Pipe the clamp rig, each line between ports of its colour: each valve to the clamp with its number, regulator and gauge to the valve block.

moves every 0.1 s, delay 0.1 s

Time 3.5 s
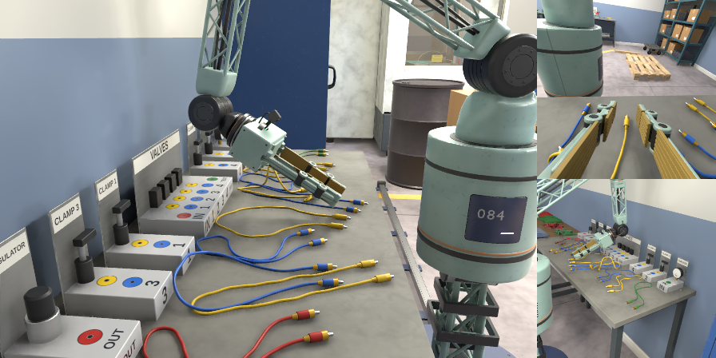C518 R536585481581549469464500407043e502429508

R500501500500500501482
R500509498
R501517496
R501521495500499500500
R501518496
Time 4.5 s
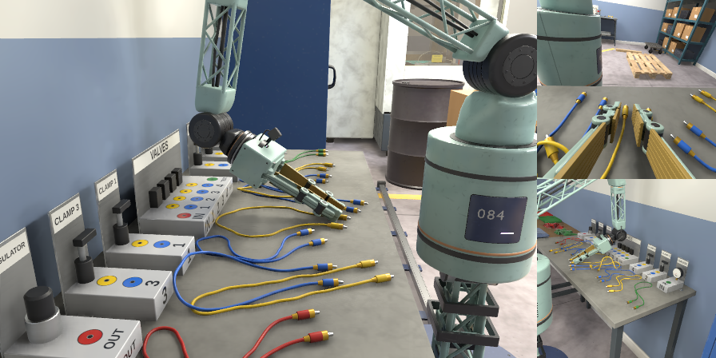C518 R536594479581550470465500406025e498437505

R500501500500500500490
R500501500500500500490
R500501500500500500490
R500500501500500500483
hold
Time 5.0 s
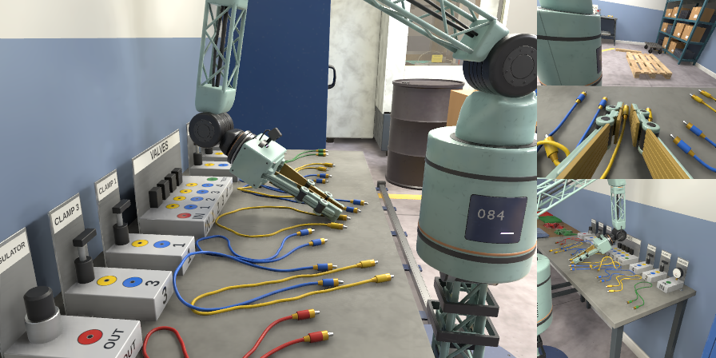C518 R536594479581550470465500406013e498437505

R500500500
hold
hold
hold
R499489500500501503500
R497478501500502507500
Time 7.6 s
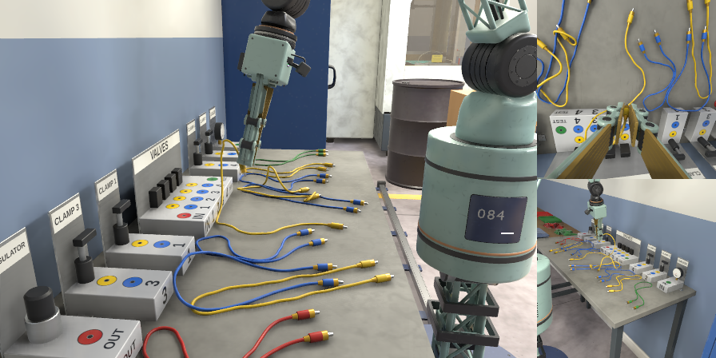C518 R486561477473596488481482403012e562374497

R452520493514498517500
R451526494514498516500
R454527498512498512500
R457523500507499508500
R464516502503500504500
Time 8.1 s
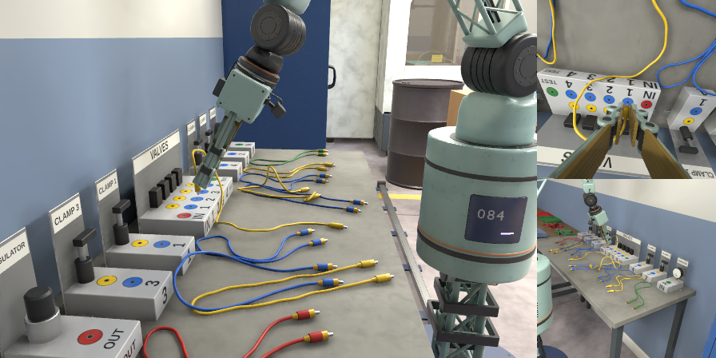C518 R463572475452587506487500401012e546387482

R470511503
R479506502
R487503501
R494502500
R498501500
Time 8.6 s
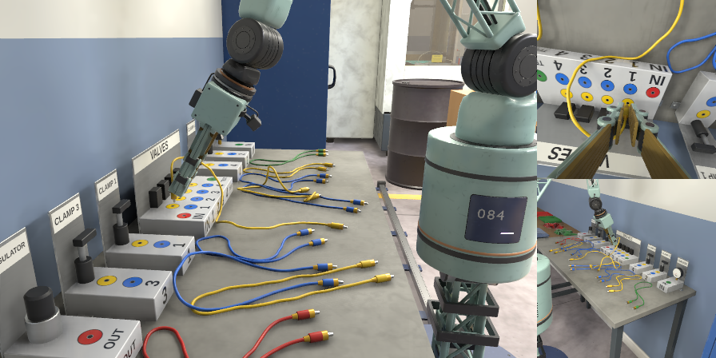C518 R451576476450586507487501401012e537394482

R500501500500500501500
R500500500
hold
hold
hold
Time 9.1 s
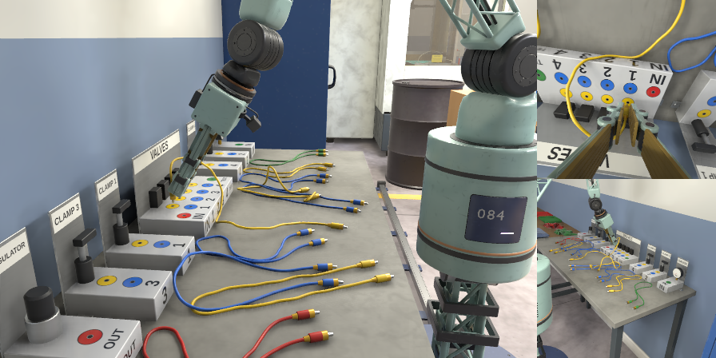C518 R451577476449586507487501401012e536394481

hold
R499502499
R498505499
R498507499
R499506499
R500506499
R500507499
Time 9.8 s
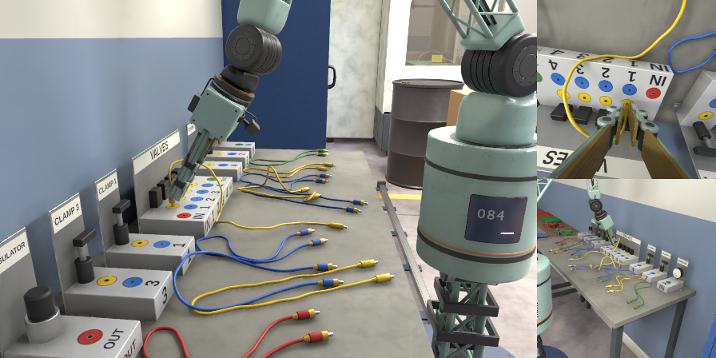C518 R450579476449586508487501401012e534396481

R500508499
R500508500
R500509500
R500509500
R500506500
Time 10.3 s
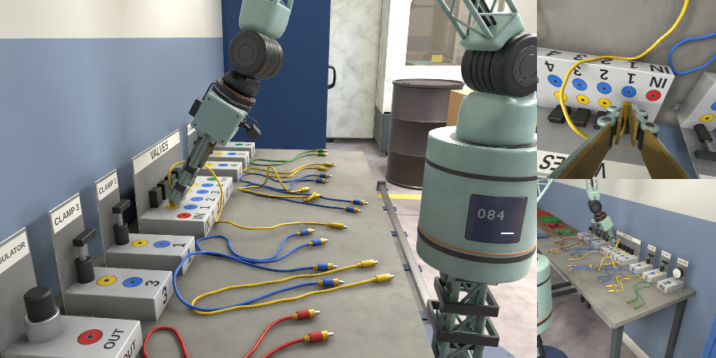C518 R450581476448585508487501401012e533398480

hold
hold
R501504500500500499514
R501502500500500499512
hold
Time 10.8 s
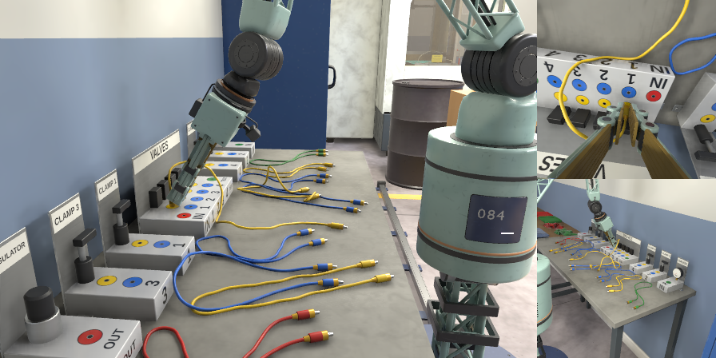C518 R450581476448585508487501401012e533398480

hold
hold
hold
hold
hold
R507489499
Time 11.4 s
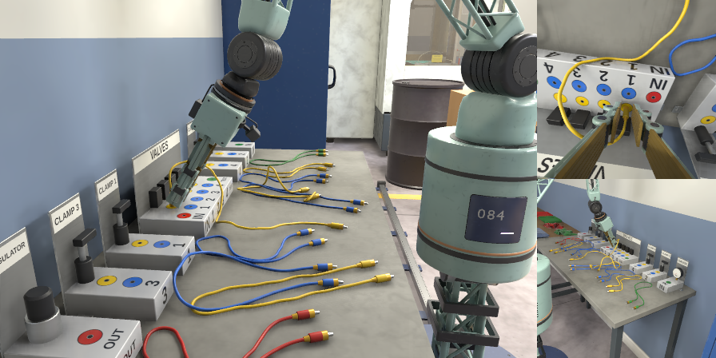C518 R450581476449586508487501401024e532398480

R514477498499500499500
R524464496497500498500
R530461495494500496500
R536464494489501492500
R537470494486502488500
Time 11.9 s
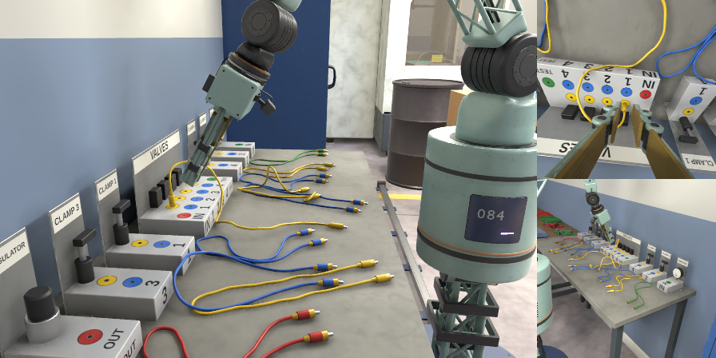C518 R461567474451587503487496401024e545387483

R538479495485501485500
R542483494485501484500
R544490496487501482500
R543496496488501480500
R542500497489500479500
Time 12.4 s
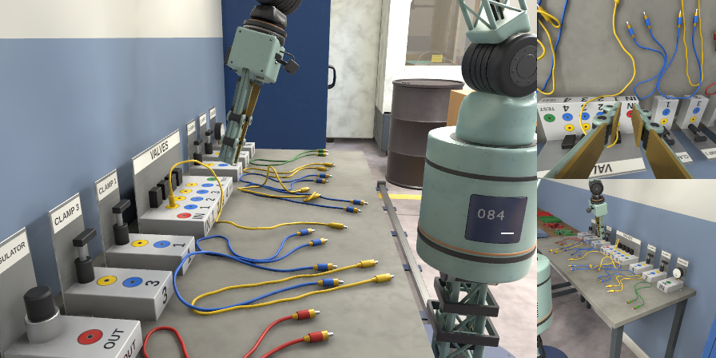C518 R482557471474595483480477405024e562374495

R541502497490500479500
R539504498492500479500
R536506499493500478528
R533508500494500478500
R530511501494500478500
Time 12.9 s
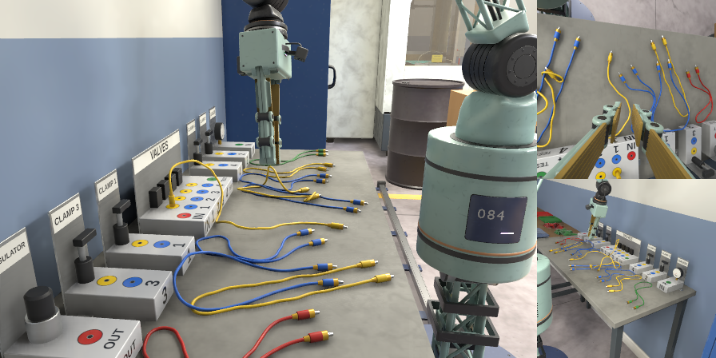C518 R502558470506595469470472409024e559375502

R528513501495499477500
R526514500496498477500
R525515498497498478500
R524517497498498478500
R522520497498498478500
